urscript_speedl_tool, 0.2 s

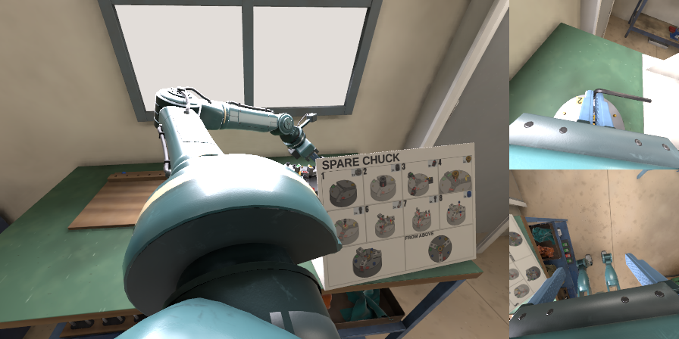R 451 157 -81, 0 100 0, 18 0 -98, 110. L 222 371 616, 69 70 18, 25 0 -97, 5. Base. Head 80 34. Camera 490, 0 56 83, 100 0 0

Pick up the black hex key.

speedl(in_tool([0.000, 0.000, 0.000, 0.00, 0.00, 0.00]), a=5) # right
rq_move(0) # right
speedl(in_tool([-0.010, 0.001, 0.011, 0.00, 0.00, 0.00]), a=5) # left
rq_move(254) # left
set_base([0.000, 0.000, 0.00])
set_head([0.00, 0.00])
